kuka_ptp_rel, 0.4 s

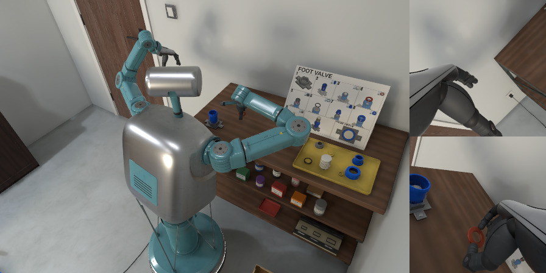R joints 114 41 -77 131 -108 83 -116, 471 -80 114, 2 0 -100, 89 45 2, 20, tips 17 22 107, 17 70 108, 6 44 65. L joints 105 70 -31 116 89 -115 39, 440 368 261, 0 0 -100, -100 0 0, 96, tips 15 12 123, 21 -106 124, 4 -106 125. Torso joints 155. Base. Camera -436 -739 999, 51 54 -67, 66 -75 -10

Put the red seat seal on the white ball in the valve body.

R: PTP_REL {A1 0.96, A2 -18.83, A3 -2.39, A4 -7.91, A5 -2.10, A6 -2.83, A7 1.21}
R: GRIP(5.5)
R: SET_thumb({thumb_x 0.2, thumb_y -0.2, thumb_z 0.1})
R: SET_middle({middle_x 0.0, middle_y 1.0, middle_z -0.9})
L: PTP_REL {A1 -0.02, A2 0.01, A3 0.02, A4 0.08, A5 0.03, A6 -0.01, A7 0.07}
